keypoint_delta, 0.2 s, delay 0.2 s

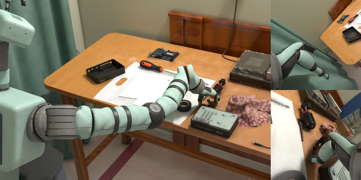R 231 1020 1386, 0 100 0, 99 0 15, 12, tips 14 22 91, 15 57 91, 5 36 63. L -557 645 1666, 0 100 0, -52 0 -85, 81, tips 13 10 103, 18 -89 104, 3 -89 105. Camera 1017, -4 55 83, 100 7 0

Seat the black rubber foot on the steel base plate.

R500500500508500501492500499t501505500i501492500m500500500 L500500500500500500500500500
